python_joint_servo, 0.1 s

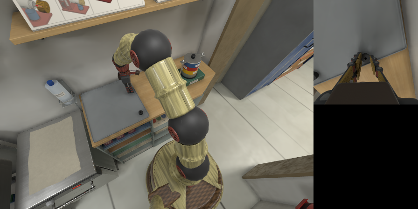R joints -7 24 22 86 -4 46 -61, 658 60 36, 4 -5 -100, 94 -33 5, 28. Torso joints 178. Base. Camera 39 160 775, 47 -24 -85, -46 -89 0
arm.servo_j([-0.117, 0.417, 0.379, 1.504, -0.074, 0.803, -1.062])
arm.gripper.move(0.028)
torso.move(0.178)
base.move(0.000, 0.000, 0.000)

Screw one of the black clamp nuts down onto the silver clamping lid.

arm.servo_j([-0.114, 0.403, 0.372, 1.506, -0.070, 0.821, -1.069])
arm.gripper.move(0.000)
